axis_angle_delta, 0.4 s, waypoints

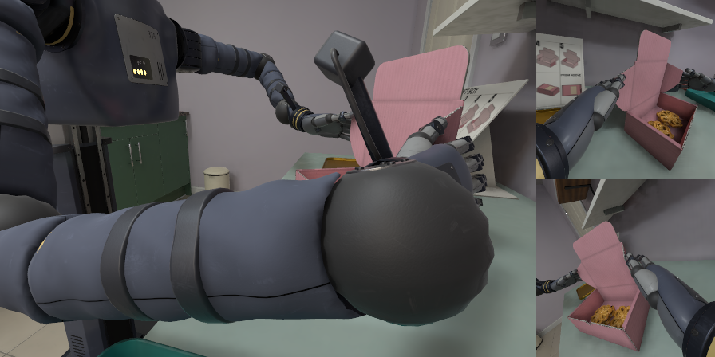R 561 -165 923, -27 89 -36, 89 38 27, 30, tips 56 104 74, 26 143 97, 4 153 102, -18 145 98, -39 122 87. L 500 122 912, 21 -76 -62, -94 2 -34, 29, tips 54 -104 74, 27 -142 99, 5 -153 102, -18 -144 98, -39 -121 88. Base. Camera 496 -507 1011, -22 94 -27, 97 24 1

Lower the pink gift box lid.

right position: 1.0 2.1 0.4; rotation: 0.42 0.45 0.79 10.2; gripper: 3.0; thumb: 0.0 0.0 0.0; index: 0.0 0.0 0.0; middle: 0.0 0.0 0.0; ring: 0.0 0.0 0.0; little: 0.0 0.1 -0.2
left position: -0.5 0.7 -0.1; rotation: -0.20 0.03 -0.98 0.6; gripper: 2.9; thumb: 0.1 0.0 0.0; index: 0.0 -0.3 -0.3; middle: 0.0 0.0 0.0; ring: 0.0 0.0 0.0; little: -0.1 -0.2 -0.3
base: 0.0 0.0 0.0
